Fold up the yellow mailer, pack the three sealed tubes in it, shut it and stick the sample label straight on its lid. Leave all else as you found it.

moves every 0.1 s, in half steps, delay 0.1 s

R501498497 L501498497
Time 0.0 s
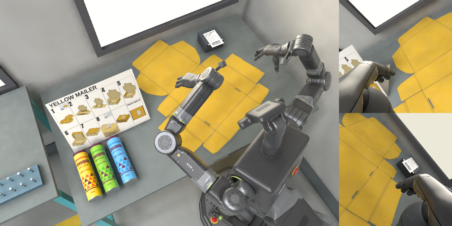C561 R610775461499600499425500566096t515488623i521606624m504606625r487607622l472604602e673788442 L515771425501600500575500433096t515512623i521394624m504394625r487393622l472396602e489759355

R500492496 L501492497
R502480495e497488499 L502478495e508484498
R502462495503500501500e499472498 L504460494503500501500e513470494
R504448494e502458495 L504446494e519460493
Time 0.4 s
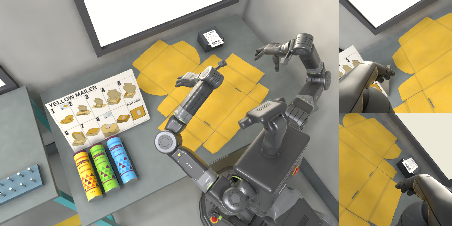C561 R610773461499600499425500566096t515488623i521606624m504606625r487607622l472604602e673787442 L515769425501600500575499434096t515512623i521394624m504394625r487393622l472396602e489758355

R502442495e505446496 L502442495e522462496
R501438497e506440495 L501440497e525458497
R499444498e508444494 L499446498e523460498
R499450498e507452492 L497452499e521464497
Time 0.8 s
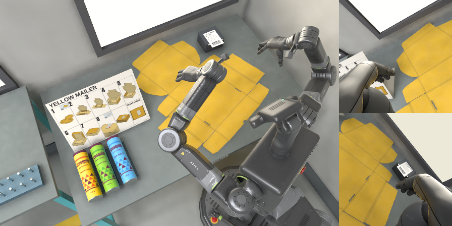C561 R610762460499600500425499566096t515488623i521606624m504606625r487607622l472604602e674776441 L516757425500600501575500433096t515512623i521394624m504394625r487393622l472396602e493749353

R499452498e507452492 L498452496e519464498
R499454498e506454493 L499454498e519464498
R498454496e506454493 L499456498e519464498
R497452499e504454494 L499456498e520466500
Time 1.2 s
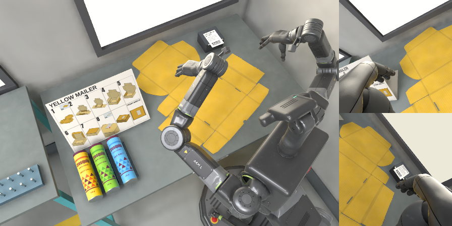C561 R610753460499600500425500566096t515488623i521606624m504606625r487607622l472604602e675766440 L516748425500600501575500433096t515512623i521394624m504394625r487393622l472396602e497742352

R497452499e504452494 L498454496500500500500e520466500
R497456499e502456495 L499458498e518466501
R497464499500500500500e500468496 L497466499e515470500
R497478499e496484495 L497480499e511480499
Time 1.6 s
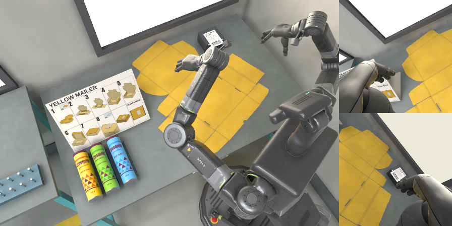C561 R610743460499600500425500566096t515488623i521606624m504606625r487607622l472604602e676754439 L515739425500600500575500433096t515512623i521394624m504394625r487393622l472396602e501734352

Re495496498 L497494499
hold
hold
R499494498500500500500 L499492498500500500500
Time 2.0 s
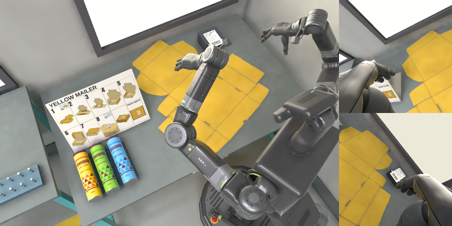C561 R610743461499600500425500566096t515488623i521606624m504606625r487607622l472604602e676754439 L515739425500600500575500433096t515512623i521394624m504394625r487393622l472396602e501734351

hold
L500496496
Re490510502
Re481516507
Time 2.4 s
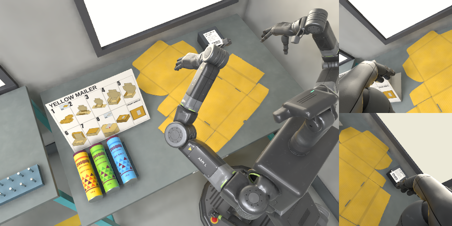C561 R610742461499600499425500566096t515488623i521606624m504606625r487607622l472604602e676753439 L515738425500600500575500433096t515512623i521394624m504394625r487393622l472396602e501733351

Re476520509
R487506501 L491508491500498500500
R453524513500496500500e513484499 L468532469500496500500e463506464
R420544522500494500500e525460497 L443558445500492500500e430506426
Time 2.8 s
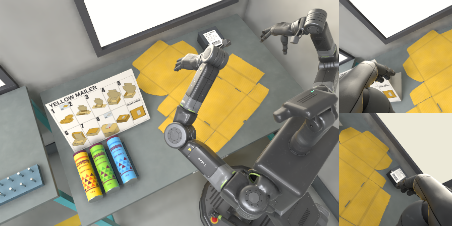C561 R606744462499600499425500566096t515488623i521606624m504606625r487607622l472604602e673754440 L513741423500600500575500434096t515512623i521394624m504394625r487393622l472396602e498734349

R402556526500492500500e513458505 L430572426500490500500e420502403
R398560528501492502500e477488517 L431574424500490500500e427496400
R402558530502492504500e445526528 L435572427500490500500e441496402
R402558532502490504500e421552530 L436570433500490500500e452514410
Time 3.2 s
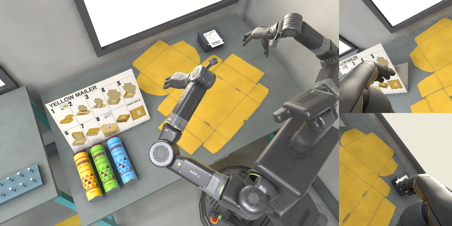C561 R587756468500600499421500561096t515488623i521606624m504606625r487607622l472604602e670750443 L499756409499600500580501440096t515512623i521394624m504394625r487393622l472396602e484734329

R402556532502490504500 L437570435500490500500e463534416
R401560533504492503500 L435572431500490500500e471546414
R402560530504492503500 L434572429501490502500e477544412
R403560528503492501500 L434568429501492502500e483540411
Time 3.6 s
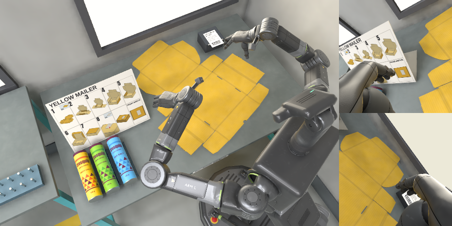C561 R571767474499600499418499557096t515488623i521606624m504606625r487607622l472604602e657758447 L488769398499600501583501444096t515512623i521394624m504394625r487393622l472396602e478740316

R403562529501492502500 L434570429501492502500e486534409
R405560533502492504500 L434566429501490502500
R405560533502490504500 L436568428500490500500
R402558532504490503500 L438568429500490500500
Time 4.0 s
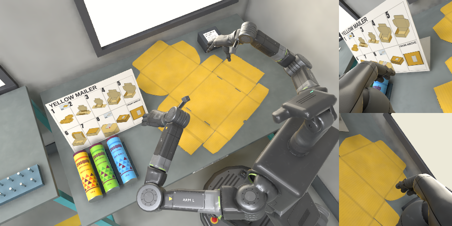C561 R552780481498600499415499552096t515488623i521606624m504606625r487607622l472604602e641766448 L475783384498600501586502450096t515512623i521394624m504394625r487393622l472396602e475747298

R401560533503492501500 L435570431501490502500
R401560533503492501500 L444562440501492502500
R403558534504492503500 L465536463
R416552528504492503500 L489512485500498500500
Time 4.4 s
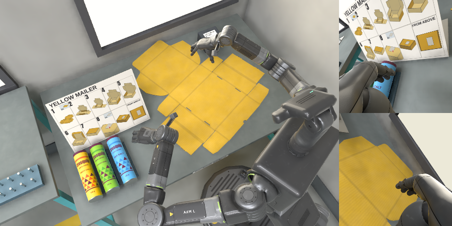C561 R532792488498600499412498547096t515488623i521606624m504606625r487607622l472604602e623769447 L463796372498600501589503455096t515512623i521394624m504394625r487393622l472396602e477752282

R449532517
hold
hold
hold
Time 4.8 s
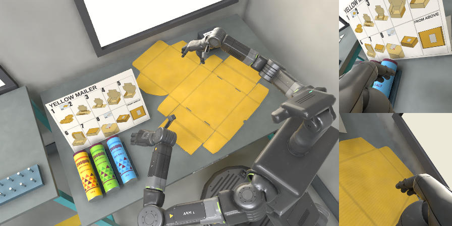C561 R523798491497600501410497544096t515488623i521606624m504606625r487607622l472604602e612769445 L462797371498600501589503455096t515512623i521394624m504394625r487393622l472396602e477752280

R502498499
hold
L500496500
hold
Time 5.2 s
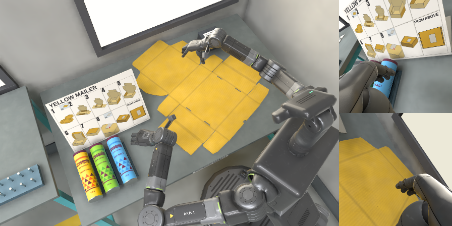C561 R523798491497600501410497544096t515488623i521606624m504606625r487607622l472604602e612770445 L462797371498600501589503455096t515512623i521394624m504394625r487393622l472396602e477752280

hold
hold
B499500498
L502498499 B497498487
B492494470
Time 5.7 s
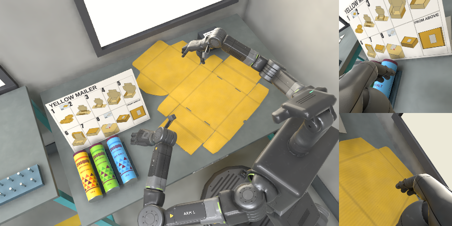C561 R523798491497600501411497545096t515488623i521606624m504606625r487607622l472604602e613770445 L462796371498600501589503455096t515512623i521394624m504394625r487393622l472396602e477752280

B487491453
B483490441
B482489435
B482489436
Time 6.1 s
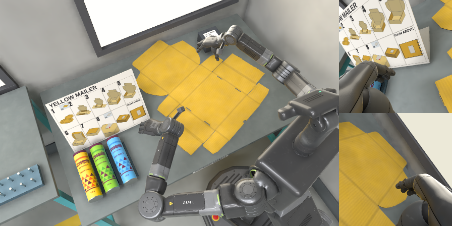C561 R548798498497600501416497555096t515488623i521606624m504606625r487607622l472604602e632770441 L474796386498600502583503445096t515512623i521394624m504394625r487393622l472396602e477752294

B485490445
B488493459
B494496477
R496498497500500500500
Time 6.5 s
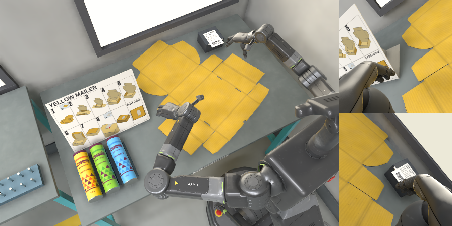C561 R586798502497600502427497568096t515488623i521606624m504606625r487607622l472604602e659770432 L494796404498600502573503432096t515512623i521394624m504394625r487393622l472396602e482752314

hold
hold
hold
hold
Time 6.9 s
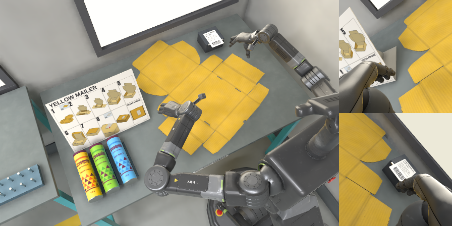C561 R586798502497600501427497568096t515488623i521606624m504606625r487607622l472604602e659770432 L493796405498600502573502431096t515512623i521394624m504394625r487393622l472396602e481752314

hold
hold
hold
hold
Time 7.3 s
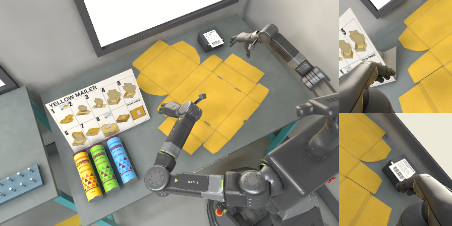C561 R587798502497600502427497569096t515488623i521606624m504606625r487607622l472604602e659770432 L494796405498600502573503431096t515512623i521394624m504394625r487393622l472396602e481752314

hold
R499504498 L500504500
R489536505496500495500 L493538503496500495500
R477574513491500491500 L484578508491500491500
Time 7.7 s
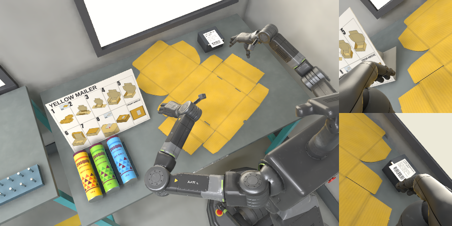C561 R586798502497600501427497568096t515488623i521606624m504606625r487607622l472604602e659770432 L494797405498600502573502431096t515512623i521394624m504394625r487393622l472396602e481752314

R473594517490498487500 L477602513490500489500
R476596515490498489500 L478604515490500489500
R488582508494500492500 L487588510e513528514
R498568501 L495572503498498496500
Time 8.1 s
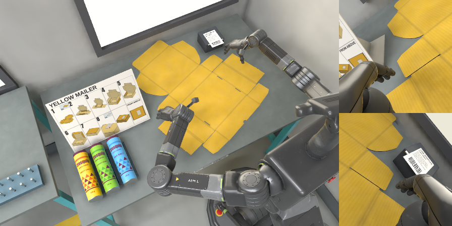C561 R582819505505600493427509568096t515488623i521606624m504606625r487607622l472604602e645770431 L490819408506600494572491432096t515512623i521394624m504394625r487393622l472396602e484760317

R508542494 L505546496
R510526489 L510530489500500500500
R508508489 L509512491
R505504496
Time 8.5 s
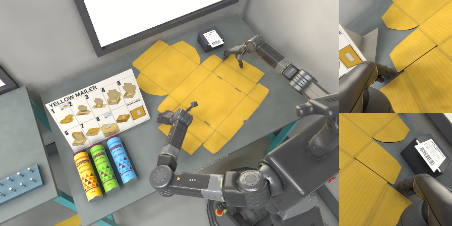C561 R583825504505600494427508568096t515488623i521606624m504608625r487607622l472604602e645772430 L490825407506600495573492432096t515512623i521394624m504391624r487393622l472396602e485762316

hold
Rm500498501 Lm501504502
Lm501504502
Rm500498501 L505508496m501505502 B497501499
B487505495
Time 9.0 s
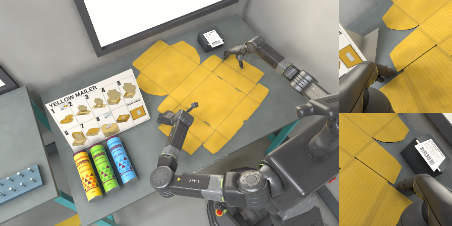C561 R583825504505600494427508568096t515488623i521606624m504607625r487607622l472604602e646772430 L490825407505600496573493432096t515512623i521394624m504391625r487393622l472396602e485763316

Lm501506502 B474511490
B461516485
Rm500493502 Lm500511503 B451520482
Rm500492502 Lm500512503 B444523480
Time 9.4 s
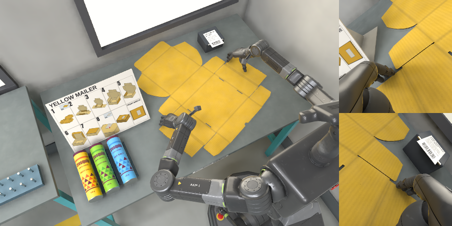C561 R590825493504600494429507570096t515488623i521607624m504610625r487607622l472604602e653773412 L495825399505600496570494429096t515512623i521393624m505389624r487393622l472396602e487763305

B442525479
Ri500499500m500494501 Li500501501m499511502 B444524480
Rm500494501 B450521482
Ri500501500 B460516485
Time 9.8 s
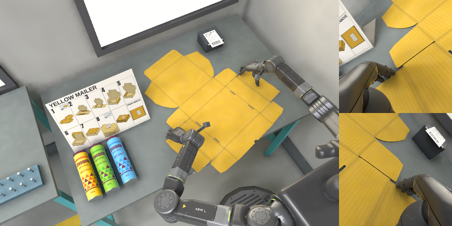C561 R603825470504600494433507574096t515488623i521605624m504607625r487607622l472604602e659773391 L502825382505600496566494426096t515512623i521394624m505392625r487393622l472396602e490763292

Ri500501500 Lm499509501 B473511490
B487505495
Rm500498500
Li500498499m499505501
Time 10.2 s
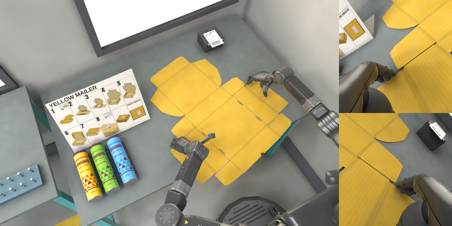C561 R609825457504600494435507576096t515488623i521606624m504604626r487607622l472604602e663772377 L506825371505600496564494424096t515512623i521396625m504397625r487393622l472396602e491763283

Rm500501500 Lm500503501
Rm500505500 Lm501499501
Rm499506500 Lm502498501
Rm499507500 Lm502497501
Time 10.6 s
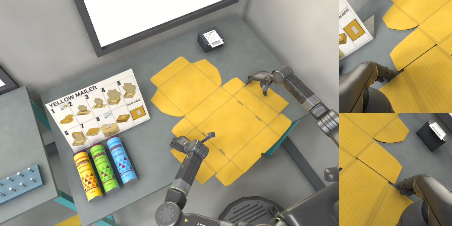C561 R609825458504600494435507576096t515488623i521606624m505600625r487607622l472604602e663773377 L506825372504600495565494424096t515512623i521398625m503400625r487393622l472396602e491763283

Rm499507500 Lm502496501
Rm498508500 Lm502495501
Rm498508500 Lm502495501
Lm502494501
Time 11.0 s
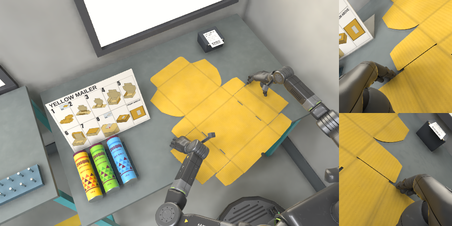C561 R609825458504600494435507576096t515488623i521606624m505603626r487607622l472604602e663773377 L506825372504600495565494424096t515512623i521398625m503398626r487393622l472396602e491763283

R500500500500500500500m499503499 L500500500500500500500m502493500
R512502479500504500500 L496502497500504500500
R526506452500510500500m500501500 L495504494499512498500m502494499
R538504434499516498500m501497500 L497504488497516499500m501497500
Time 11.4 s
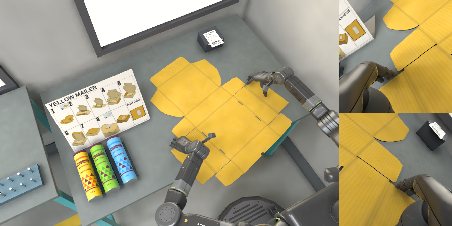C561 R610825456504600495437507577096t515488623i521607624m503612624r487607622l472604602e669776374 L506825372503600496563495423096t515512623i521398625m505393626r487393622l472396602e490763281

R541504426497516499500m501495501 L498504486497516499500
R540502429497516499500m501494501 L497504488499516498500m500499500
R538502429497516499500m501494502 L495502489498516496500i500495499m499501500
R536502430497516499500m501494502 L497502488496516497500i500495498m499502500
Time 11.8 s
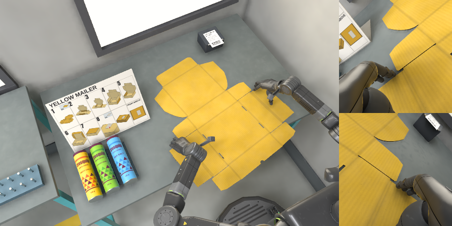C561 R617825444503600495444506583096t515488623i521607624m503610624r487607622l472604602e681782369 L505825371503600496556495417096t515512623i521398625m506390625r487393622l472396602e489762279

R538502429496516500500m501494501 L499502489497516499500m499503500
R537504428495516498500i500499501m501494501 L499502489497516499500i500499500m499505501
R535504429496516497500m500494501 L499502489499516498500i500501501m499506501
R524504447 Lm499507501
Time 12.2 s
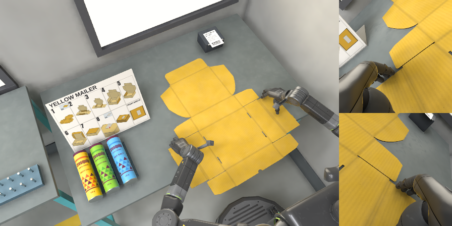C561 R624825430502600494454506588096t515488623i521605624m505608625r487607622l472604602e692786361 L504825369503600495546495412096t515512623i521392623m504389624r487393622l472396602e488761276

L502502495497504499500m500507501
Li500502501m500506501
Rm500496501 Li500501500m500505501
Ri500501500 Lm500505501
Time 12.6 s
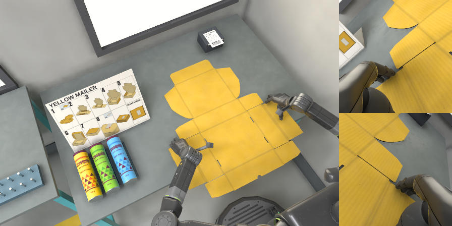C561 R627825424502600495457506590096t515488623i521605624m504606625r487607622l472604602e697787357 L504825369502600495542495410096t515512623i521395624m504393625r487393622l472396602e488760275

R501488497496502500500t500504501i500492501m500494500r500496500l500497502 L504492500497502499500
R501448502t500510501i500486501m500489500r500490500l500493504 L510462511494506496500
R499422494497496504500t500512501i500486501m500488500r500488500l500491504 L525444526495512494500
R494434468507484510500t500513500i500489500m500503500r500488500l501491504 L556454536498520492500i500499500m500499500
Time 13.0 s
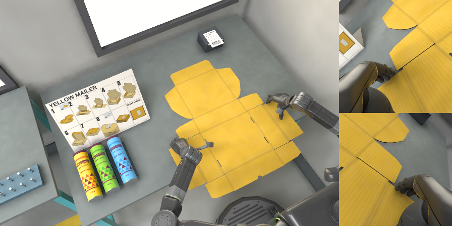C561 R627822424502600493458508590091t515492624i521597626m504600625r488602622l472601604e697786358 L505823369503600493541493409096t515512623i521395624m504397626r487393622l472396602e487759276

R493470437516474515500t500512500i500496500r500488500l501492503 L588484536501528493500m500497500e515502546
R493488424519470518500t500506500i500496500r500495500l500492502 L601496537503532492500e519508551
R492490422519468518500i500501500m500499500l500496501e569490450 L598498536503532492500m500498500e521510550
R491490423519468518500t500511500i500495500m500494500r500501500l500501500 L598502536503532492500e525514550
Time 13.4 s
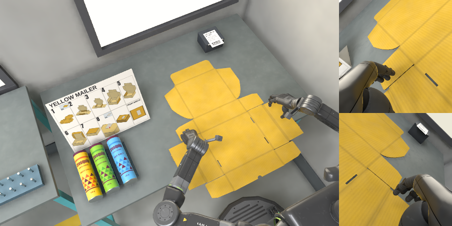C561 R625813415494600501445496583073t515507624i521587626m504602625r488588622l473590609e705784354 L520818377507599492524491403096t515512623i521394624m504395626r487393622l472396602e490758284

R489490424520470519500t500503500i500497500m500496500r500496500l500499500 L596500535506532493500e527512549
R489490424518470520500m500493500r500496500 L595502533505532491500
R489490424518470520500m500490500 L591502530503532492500
R492490426520470519500m500488500 L582506528503528492500
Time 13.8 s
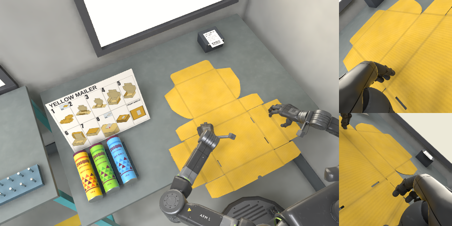C561 R622812400480597512430477568064t515511624i521584626m504597625r488586622l473587609e718781344 L540819384511599493502493400096t515512623i521394624m504394626r487393622l472396602e495761294

R493494424520470519500t500507500i500496500m499500500 L564514523504520494500
R493496419519472522500t501518498i500491499m499500500 L535528513503510496500
R493500413518476525500t500499500i500501500m500497500 L512538503
R496506407516482530500t500493500 L499542498
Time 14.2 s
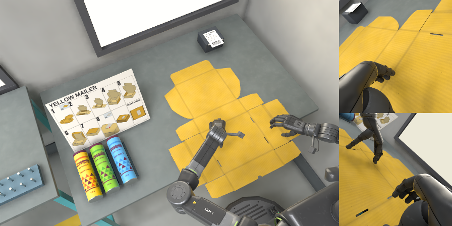C561 R620810386464591520423459549054t515516624i521580625m504590625r488585622l472587609e728775334 L553822389513599492487494401096t515512623i521394624m504394626r487393622l472396602e501764301

R497510404516484534500 L499536498
R499514403515486537500 L497532495m500497500
R497516409514486535500 L497530495
R495516409514486535500 Lm500496501
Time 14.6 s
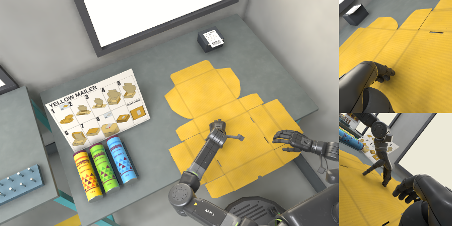C561 R618811367442578525430437534059t515510624i521584626m504585625r488585622l472587609e733775317 L553825390513599497487499401096t515512623i521394624m504396624r487393622l472396602e502767300

R493514413514486535500
R492514411514486535500 Lm500495502
R487528420514488535500
R475556441512492536500 Lm500494502
